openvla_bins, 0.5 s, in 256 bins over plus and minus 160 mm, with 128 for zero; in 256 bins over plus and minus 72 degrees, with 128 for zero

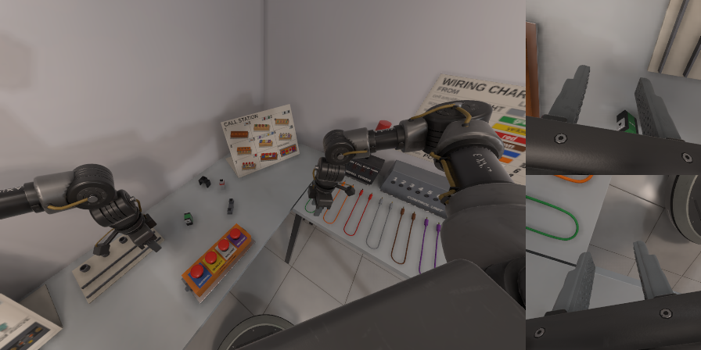R 207 128 698, 0 70 71, -5 71 -70, 40. L -369 227 600, 2 69 72, -76 -46 46, 47. Base. Camera 1458, 0 -70 -71

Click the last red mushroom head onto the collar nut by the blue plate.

128 128 128 128 128 128 93 115 124 133 127 127 129 109 128 128 128
